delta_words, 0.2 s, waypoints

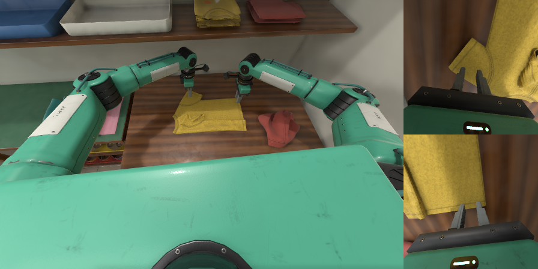R 206 593 524, 0 100 -1, -7 1 100, 25. L -67 592 568, 0 100 -1, 6 0 -100, 26. Base. Camera 1396, 0 90 45, 100 0 0

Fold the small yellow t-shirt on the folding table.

R right 1 down 8 away 13 tipaway 0 L down 7 away 22 tipaway 0 B500500500
